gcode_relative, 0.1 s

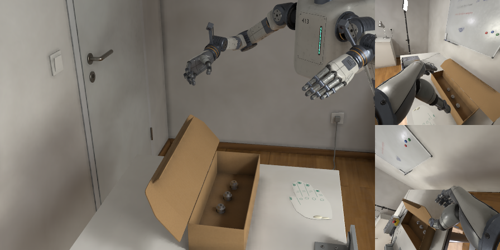R 482 -173 286, 40 88 -27, 86 -46 -23, 46, tips 15 16 124, 21 77 125, 4 77 125, -12 78 122, -27 79 109. L 417 318 362, 54 -50 -68, -80 -57 -21, 96, tips 15 12 123, 21 -106 124, 4 -106 125, -13 -107 122, -28 -104 102. Camera 1366 1223 826, -46 -79 -41, -85 52 -4

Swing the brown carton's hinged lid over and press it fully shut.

T1 G91 G1 X-0.5 Y7.5 Z-14.1 A4.3 B-0.1 C-0.8 S42.8
T1 M100 (thumb) 0.0 1.2 0.0
T1 M100 (middle) 0.0 1.1 0.0
